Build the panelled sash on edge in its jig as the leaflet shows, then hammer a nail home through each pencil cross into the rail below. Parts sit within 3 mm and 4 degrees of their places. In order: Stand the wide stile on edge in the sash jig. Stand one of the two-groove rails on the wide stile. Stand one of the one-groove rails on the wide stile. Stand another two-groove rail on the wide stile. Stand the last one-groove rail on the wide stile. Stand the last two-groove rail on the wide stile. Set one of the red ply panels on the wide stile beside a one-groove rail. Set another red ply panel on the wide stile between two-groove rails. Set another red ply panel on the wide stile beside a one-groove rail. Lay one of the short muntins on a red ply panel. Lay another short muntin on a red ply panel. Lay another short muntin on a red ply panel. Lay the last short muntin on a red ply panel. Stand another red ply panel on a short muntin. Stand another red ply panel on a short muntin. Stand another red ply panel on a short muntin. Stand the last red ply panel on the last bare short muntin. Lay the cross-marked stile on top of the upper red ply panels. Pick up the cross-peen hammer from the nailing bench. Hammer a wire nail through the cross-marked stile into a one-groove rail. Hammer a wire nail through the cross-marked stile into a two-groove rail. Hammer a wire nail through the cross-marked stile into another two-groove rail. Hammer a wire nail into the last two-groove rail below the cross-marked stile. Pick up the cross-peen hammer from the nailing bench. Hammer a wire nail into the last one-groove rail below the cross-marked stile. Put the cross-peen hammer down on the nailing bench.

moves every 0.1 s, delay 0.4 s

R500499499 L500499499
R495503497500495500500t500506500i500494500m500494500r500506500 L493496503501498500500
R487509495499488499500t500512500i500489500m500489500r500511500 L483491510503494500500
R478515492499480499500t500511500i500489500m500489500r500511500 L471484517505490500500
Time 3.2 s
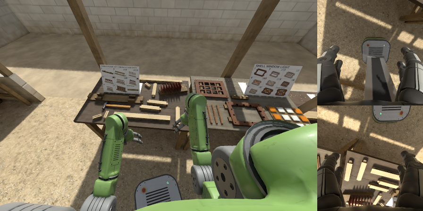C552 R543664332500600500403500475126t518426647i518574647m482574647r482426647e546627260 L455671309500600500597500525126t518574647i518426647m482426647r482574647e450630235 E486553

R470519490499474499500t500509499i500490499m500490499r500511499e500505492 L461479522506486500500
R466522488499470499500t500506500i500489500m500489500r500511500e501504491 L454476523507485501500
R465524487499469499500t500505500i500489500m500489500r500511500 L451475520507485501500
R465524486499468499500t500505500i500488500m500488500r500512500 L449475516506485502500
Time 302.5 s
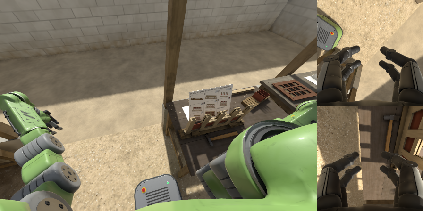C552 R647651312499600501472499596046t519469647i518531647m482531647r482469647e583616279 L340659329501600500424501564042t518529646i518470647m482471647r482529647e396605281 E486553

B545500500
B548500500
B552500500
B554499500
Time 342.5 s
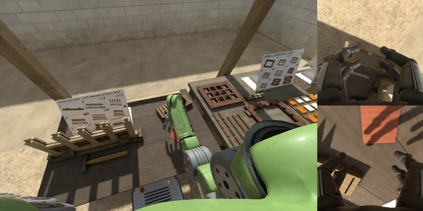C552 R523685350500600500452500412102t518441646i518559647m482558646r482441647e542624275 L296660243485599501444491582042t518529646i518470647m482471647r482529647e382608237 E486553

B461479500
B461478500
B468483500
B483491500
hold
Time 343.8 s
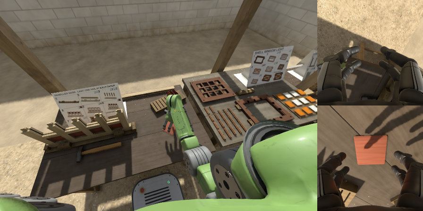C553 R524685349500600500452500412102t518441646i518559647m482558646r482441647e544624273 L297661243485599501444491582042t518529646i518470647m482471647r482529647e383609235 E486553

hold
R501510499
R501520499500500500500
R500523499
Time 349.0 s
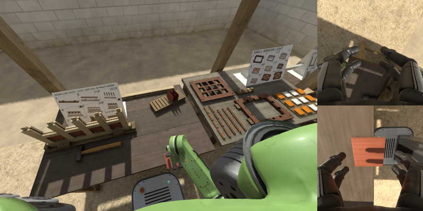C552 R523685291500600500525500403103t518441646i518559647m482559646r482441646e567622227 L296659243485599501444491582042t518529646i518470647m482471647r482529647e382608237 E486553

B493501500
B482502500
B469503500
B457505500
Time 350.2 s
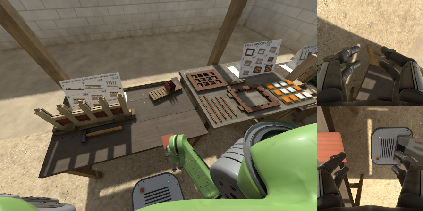C552 R523684291501600500525500403103t518441646i518559647m482559646r482441646e566623228 L296659244485599501444490582042t518529646i518470647m482471647r482529647e382608238 E486553

B471503500
B484501500
hold
hold
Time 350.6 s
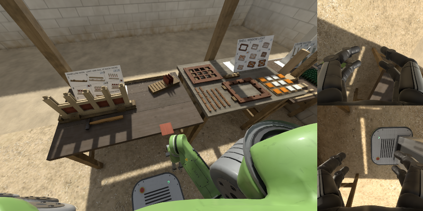C552 R523684291501600500525500403103t518441646i518559647m482559646r482441646e566623229 L296659244485599502444490582042t518529646i518470647m482471647r482529647e381608239 E486553

hold
hold
hold
hold
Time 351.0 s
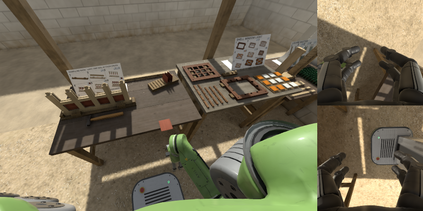C552 R523684292500600500525500403103t518441646i518559647m482559646r482441646e566623228 L296659244485599502444490582042t518529646i518470647m482471647r482529647e381608238 E486553

hold
hold
hold
hold
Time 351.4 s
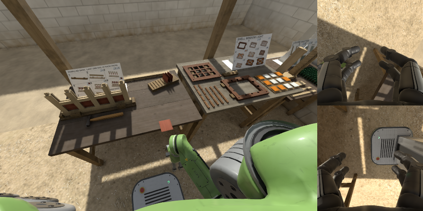C552 R523684291501600500525500403103t518441646i518559647m482559646r482441646e567623227 L296660243485599501444491582042t518529646i518470647m482471647r482529647e382608237 E486553

R513498506503498494500t500503500i500497500m500497500r500503500
R526496512506495487500t500509500i500492500m500491500r500509500e501508501 Le499498500
R538495519509492481500t500512500i500488500m500487500r500513500e502512502 Le500497500
R544496522511491477500i500488500m500487500r500513500e503513502 Le500497500
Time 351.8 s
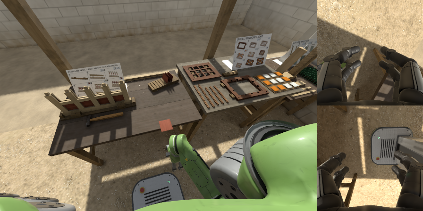C552 R523684291501600500525500403103t518441646i518559647m482559646r482441646e567622227 L296659243485599501444491582042t518529646i518470647m482471647r482529647e382608237 E486553

R545497525511489474500t500506500i500488500m500488500r500512500
R543499525511488473500t500504500i500488500m500488500r500512500
R540499525510487473500t500505500i500488500m500488500r500512500
R537500524510486473500t500507500i500488500m500488500r500512500
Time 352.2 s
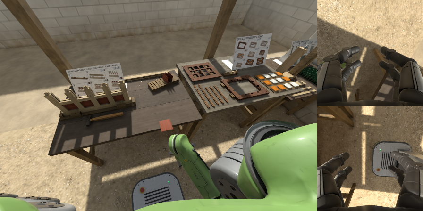C552 R535682297519598510533503406083t518451646i518550647m482549646r482451646e567624227 L296659243485599501444491582042t518529646i518470647m482471647r482529647e382606237 E486553

R532498524509485474500t500509500i500488500m500488500r500512500
R527496523508484474500t500512500i500488500m500488500r500512500
R521493523507483474500t500512500i500495500m500495500r500505500
R517492522506483474500t500512500i500495500m500495500r500505500
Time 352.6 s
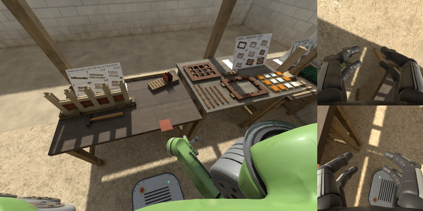C552 R554681309551580531552500415060t518458646i518534647m482533646r482467646e568626228 L296659243485599501444491582042t518529646i518470647m482471647r482529647e382606237 E486553

R512491521505482474500t500502500i500495499m500495499r500505499
R508491520504482474500t500511496i500478493m500479493r500521493
R502492518504482475500t500504500i500498500m500499500r500501500
R498493517503482475500t500509498i500491497m500491497r500509497
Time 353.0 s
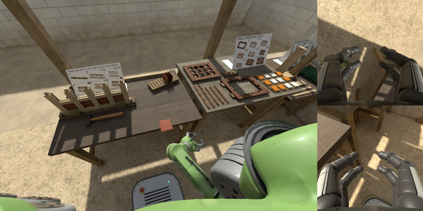C552 R563678319566555551568486428036t518473646i518525647m482524646r482476646e569628228 L296658243485599501444491582042t518529646i518470647m482471647r482529647e382606237 E486553

R493494515502481475500t500516495i500482492m500483492r500518492
R489494514501481475500t500499501i500507502m500507502r500493502
R485496512501481476500t500493503
R482498511500481476500
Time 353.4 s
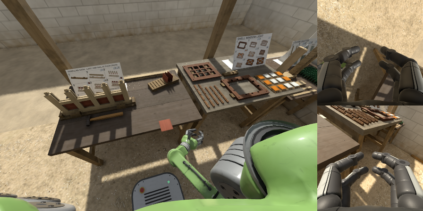C552 R565674326566531568575467442018t518480645i518514644m482514644r482486644e570629228 L296659243485599501444491582042t518529646i518470647m482471647r482529647e382606237 E486553

R479501509500481476500
R477504507499481476500
R474507504499481476500
R472510501498481477500
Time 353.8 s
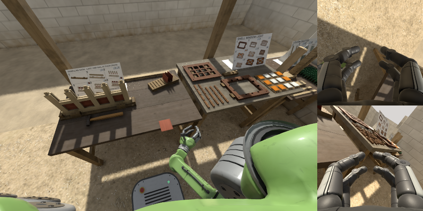C552 R558671333551507586570438464023t518480646i518519646m482519646r482481646e571631229 L296659243485599501444491582042t518529646i518470647m482471647r482529647e382606237 E486553

R470514499498481477500
R470519497498481476500
R469525494498481476500
R469532492497481477500
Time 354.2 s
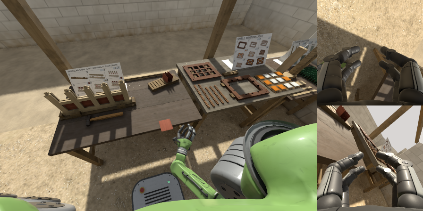C552 R546673336526495596552417481026t518479646i518521646m482521646r482479646e571632229 L296659243485599501444491582042t518529646i518470647m482471647r482529647e382606237 E486553

R470538490497481478500
R473541489497483480500
R478536489498486484500
R484526492498490489500
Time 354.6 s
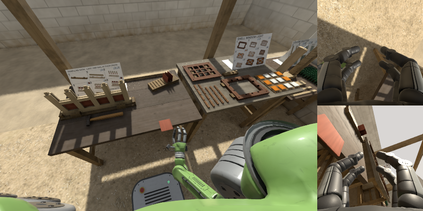C552 R534681334502493600528404492026t518479646i518521646m482521646r482479646e571633229 L296659243485599501444491582042t518529646i518470647m482471647r482529647e382606237 E486553

R492514496498494494500
Re502505496
Re503504496
R501499500500500500500
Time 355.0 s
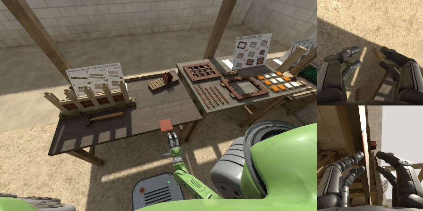C552 R522698330478499598501400499026t518479646i518521646m482521646r482479646e567638233 L296659243485599501444491582042t518529646i518470647m482471647r482529647e382606237 E486553

R501500500
hold
hold
hold
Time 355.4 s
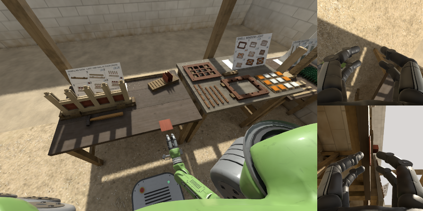C552 R521699329476500597499400500026t518479646i518521646m482521646r482479646e567639232 L296659243485599501444491582042t518529646i518470647m482471647r482529647e382606237 E486553

hold
R501499500
hold
hold
R501500501
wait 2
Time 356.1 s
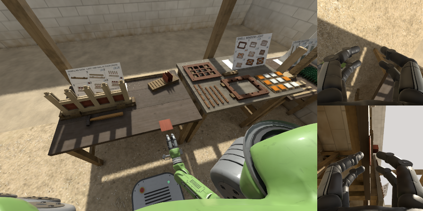C552 R521699329476500597499400500026t518479646i518521646m482521646r482479646e567638232 L296659243485599501444491582042t518529646i518470647m482471647r482529647e382606237 E486553

R499500509
R497500518
R496500523
R496501521
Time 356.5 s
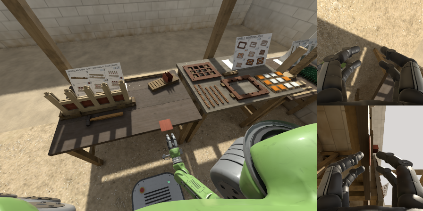C552 R521699330476500597499400500026t518479646i518521646m482521646r482479646e567639232 L296659243485599501444491582042t518529646i518470647m482471647r482529647e382606237 E486553

R496501518
R497500515
R498499513
R499499511
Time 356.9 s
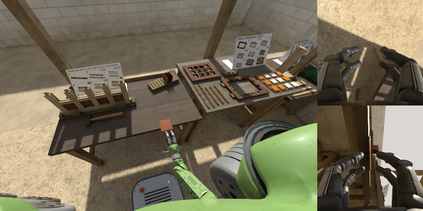C552 R520699338476500597499400500026t518479646i518521646m482521646r482479646e560641234 L296659243485599501444491582042t518529646i518470647m482471647r482529647e382606237 E486553

R499500507
R500500503
hold
hold
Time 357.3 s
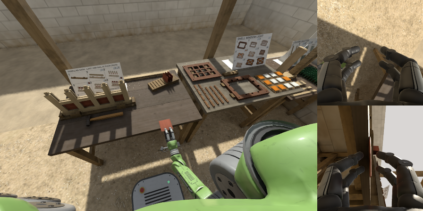C552 R518699343476500597499400500026t518479646i518521646m482521646r482479646e557642237 L296658243485599501444491582042t518529646i518470647m482471647r482529647e382606237 E486553

Rt500502500i500498500m500498500r500502500
Rt500505500i500495500m500496500r500504500
hold
Rt500505500i500495500m500496500r500504500
Rt500505500i500495500m500496500r500504500
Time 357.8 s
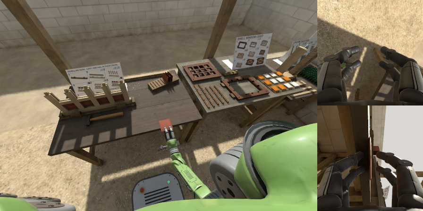C552 R518699344476500597499400500026t518479646i518521646m482521646r482479646e556642237 L296659243485599501444491582042t518529646i518470647m482471647r482529647e382606237 E486553

Rt500505500i500495500m500496500r500504500
Rt500505500i500495500m500496500r500504500
Rt500505500i500495500m500496500r500504500
Rt500505500i500495500m500496500r500504500
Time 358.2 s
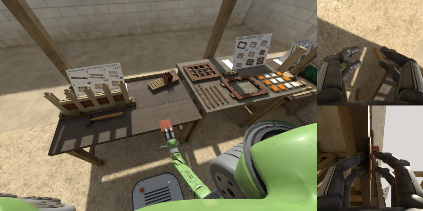C552 R518699344476500597499400500013t518486646i518515646m482516646r482484646e556642237 L296659243485599501444491582042t518529646i518470647m482471647r482529647e382606237 E486553

Rt500505500i500495500m500496500r500504500
Rt500499499i500500499m500496500r500504500
Rt500499499i500500499m500495500r500504500
Rt500503499i500496499m500499500r500501500
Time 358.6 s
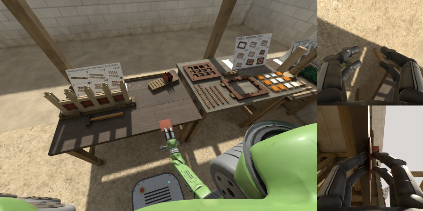C552 R518699344476500597499400500003t518491647i518510647m482511646r482489646e556642237 L296659243485599501444491582042t518529646i518470647m482471647r482529647e382606237 E486553

Rt500516494i500479491m500482491r500518491
Rt500526486i500464478m500467478r500533478
R501498499t500532478i500456466m500458467r500542467
R501492498m500459468r500540469
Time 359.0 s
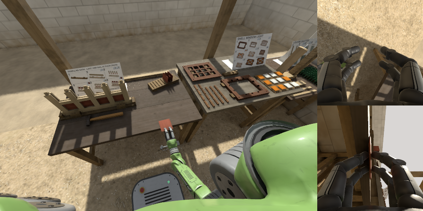C552 R518699344476500597499400500004t518490646i518510647m482509647r482491647e556642237 L296659243485599501444491582042t518529646i518470647m482471647r482529647e382606237 E486553

R502486497i500457466m500460469
R502483496r500539470
R502484496
R501490497
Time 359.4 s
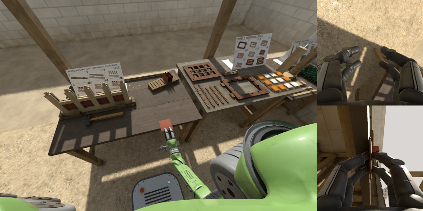C552 R518698344476500597499400500000t518494646i518508646m482507646r482493645e557642236 L296659243485599501444491582042t518529646i518470647m482471647r482529647e382606237 E486553

hold
hold
hold
R495490504500506506500
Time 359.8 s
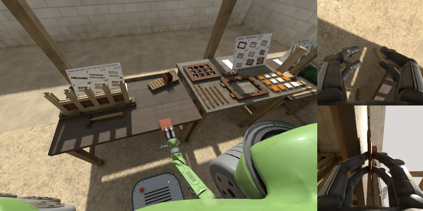C552 R518692343476501597499400500000t518494646i518508646m482507646r482493645e559639232 L296659243485599501444491582042t518529646i518470647m482471647r482529647e382606237 E486553

R488481506499511511500
R480475509496516516500i500456465r500539471
R478473510495520520500
R474470511494522522500
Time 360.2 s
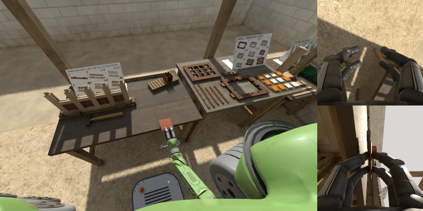C552 R518691343479499598502400500000t518494646i518508646m482507645r482493645e561639233 L296659243485599501444491582042t518529646i518470647m482471647r482529647e382606237 E486553

R473469510494523522500
R473466511494523522500
R474466511494523522500
R475466511494522522500
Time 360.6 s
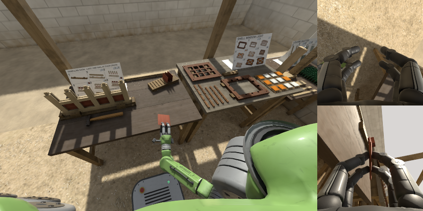C552 R509680347504503600528404502000t518494646i518508646m482507645r482493645e561639246 L296658243485599501444491582042t518529646i518470647m482471647r482529647e382606237 E486553

R474465512494523523500
R475464513495523522500
R475464513495523522500
R476465512495523522500
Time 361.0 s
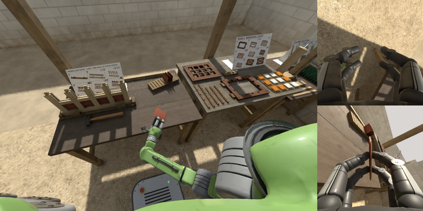C552 R499667351532517593555417496000t518494646i518508646m482507645r482493645e545638257 L296659243485599501444491582042t518529646i518470647m482471647r482529647e382606237 E486553

R476464512494522523500
R476464513494522523500t500531479i500456464m500460471r500538472
R477465513495522522500
R477465512495523522500
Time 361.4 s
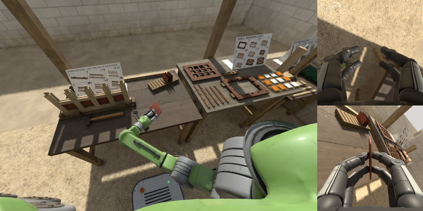C552 R489654356552536578575437480000t518494646i518508646m482507645r482493645e524632269 L296659243485599501444491582042t518529646i518470647m482471647r482529647e382606237 E486553

R478465512494522522500
R477465512494522523500
R478465512495522523500e476443534 Le499500500
R478465512495522522500e482439532 Le498501500
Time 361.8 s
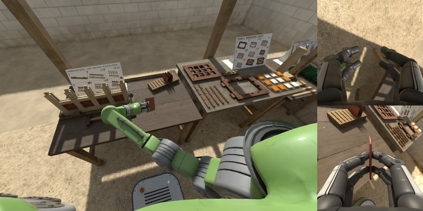C552 R481642360558556559581456462000t518494646i518508646m482507646r482493645e511621280 L296659243485599501444491582042t518529646i518470647m482471647r482529647e382606237 E486553

R479465512495522522500e487439531 Le498501500
R479466512495522523500e491445530 Le498501500
R479466511495521523500
R480466511495521523500
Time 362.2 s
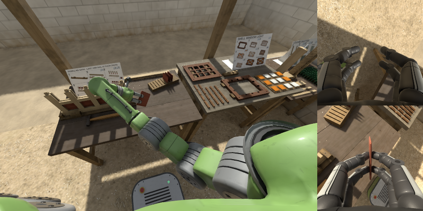C552 R469628365551580533574480436000t518494646i518508646m482507646r482493645e497595297 L296659243485599501444490582042t518529646i518470647m482471647r482529647e383607237 E486553

R480466511495522523500t500531478i500455463m500461471r500538473
R481467511495521522500
R482470510496519520500
R486476508497516517500
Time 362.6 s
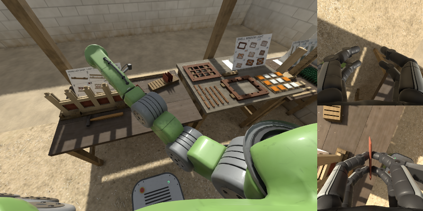C552 R459615369531594514555494416000t518494646i518508646m482507646r482493645e494575308 L296660243485599501444491582042t518529646i518470647m482471647r482529647e383608236 E486553

R490482505498512513500
R495491502499506508500
hold
hold
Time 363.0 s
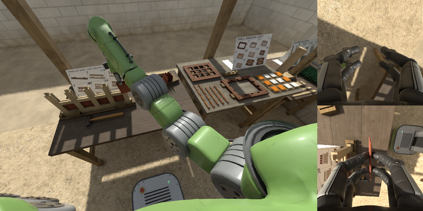C553 R451603374506600502530500405000t518494646i518508646m482507646r482493645e495566317 L296659243485599501444491582042t518529646i518470647m482471647r482529647e382608236 E486553

R502499498500500500500
hold
hold
hold
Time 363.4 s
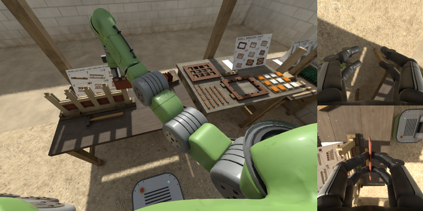C552 R449601375500600501525501403000t518494646i518508646m482507646r482493645e495567319 L296659243485599501444491582042t518529646i518470647m482471647r482529647e382608236 E486553

hold
R503499497
hold
R503500497i500455462m500461472r500537474
hold
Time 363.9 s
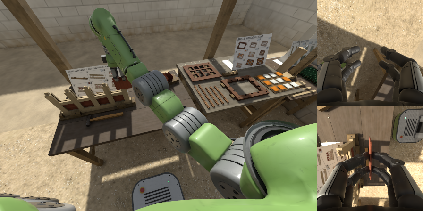C552 R449601375500600500524500403000t518494646i518508646m482507646r482493645e495566319 L296659243485599501444491582042t518529646i518470647m482471647r482529647e382608236 E486553

hold
hold
B502501500
B510506500
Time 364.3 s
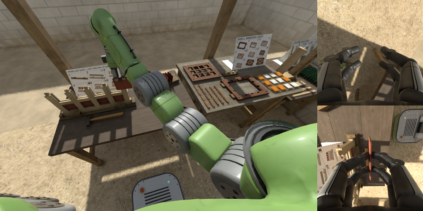C552 R449601374500600500524500403000t518494646i518508646m482507646r482493645e495567318 L296659243485599501444491582042t518529646i518470647m482471647r482529647e382608236 E486553

B521512501
B533519501
B542523501
B547526501
R500501502 B548527502
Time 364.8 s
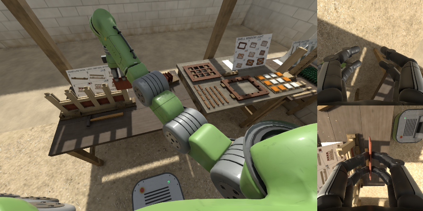C552 R448600375500600501524501403000t518494646i518508646m482507646r482493645e493567321 L296659244485599502444490582042t518529646i518470647m482471647r482529647e379608239 E486553

B545526502
B540523501
B530517501
Rt500532477i500455461m500462473r500537475 B519510500
